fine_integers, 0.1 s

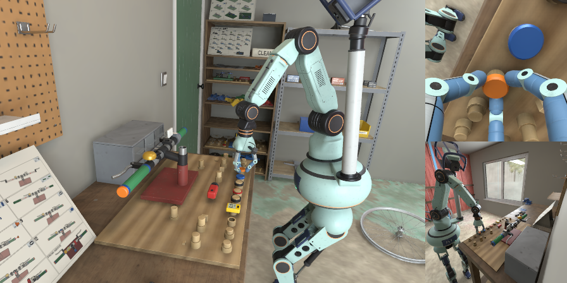R 317 204 920, 0 0 -100, 100 2 0, 25, tips 0 -21 146, 17 10 146, -18 11 147. Base. Camera 252 1261 1410, 17 -93 -34, -98 -20 5
31700,20450,91997,21999,22425,84,2546,0,-2108,14620,1736,984,14621,-1824,1072,14666,0,0,0

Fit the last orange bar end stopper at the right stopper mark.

31700,20450,92297,22000,22425,83,1077,0,-738,13996,-72,-44,13645,125,-94,13613,-1,16,0
